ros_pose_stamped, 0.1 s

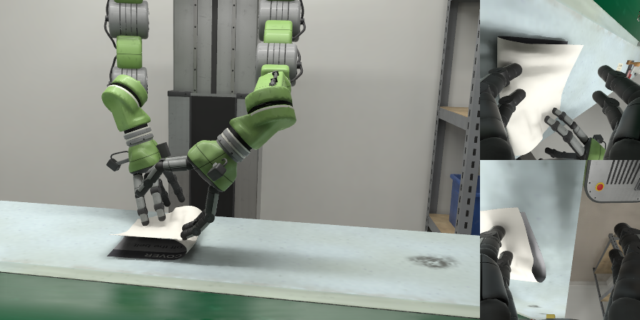R 358 -15 18, 1 34 -94, -100 0 -2, 126, tips 19 -74 147, 18 74 146, -18 74 147, -18 -74 147. L 551 51 76, 14 -69 -70, 14 -69 71, 91, tips 18 53 147, 18 -54 146, -18 -54 147, -18 53 146. Camera 1370 310 332, -97 -15 -19, -16 99 2
right_pose: {position: {x: 0.3582, y: -0.0149, z: 0.0182}, orientation: {x: -0.698, y: 0.694, z: 0.118, w: 0.129}}
right_gripper: {position: 0.1261}
right_thumb: {thumb_x: 0.0187, thumb_y: -0.0741, thumb_z: 0.1468}
right_index: {index_x: 0.0184, index_y: 0.0736, index_z: 0.1465}
right_middle: {middle_x: -0.0184, middle_y: 0.0745, middle_z: 0.1465}
right_ring: {ring_x: -0.0184, ring_y: -0.0738, ring_z: 0.1471}
left_pose: {position: {x: 0.5506, y: 0.0512, z: 0.0761}, orientation: {x: 0.918, y: 0.095, z: 0.038, w: 0.382}}
left_gripper: {position: 0.0910}
left_thumb: {thumb_x: 0.0184, thumb_y: 0.0533, thumb_z: 0.1466}
left_index: {index_x: 0.0184, index_y: -0.0537, index_z: 0.1464}
left_middle: {middle_x: -0.0184, middle_y: -0.0543, middle_z: 0.1467}
left_ring: {ring_x: -0.0184, ring_y: 0.0530, ring_z: 0.1464}

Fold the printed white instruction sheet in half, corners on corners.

right_pose: {position: {x: 0.3569, y: -0.0154, z: 0.0152}, orientation: {x: -0.697, y: 0.696, z: 0.125, w: 0.123}}
right_thumb: {thumb_x: 0.0196, thumb_y: -0.0699, thumb_z: 0.1483}
right_index: {index_x: 0.0184, index_y: 0.0737, index_z: 0.1472}
right_middle: {middle_x: -0.0184, middle_y: 0.0750, middle_z: 0.1465}
right_ring: {ring_x: -0.0184, ring_y: -0.0738, ring_z: 0.1470}
left_pose: {position: {x: 0.5746, y: 0.0520, z: 0.0610}, orientation: {x: 0.919, y: 0.095, z: 0.039, w: 0.381}}
left_gripper: {position: 0.0909}
left_thumb: {thumb_x: 0.0184, thumb_y: 0.0529, thumb_z: 0.1473}
left_index: {index_x: 0.0184, index_y: -0.0533, index_z: 0.1468}
left_middle: {middle_x: -0.0184, middle_y: -0.0533, middle_z: 0.1467}
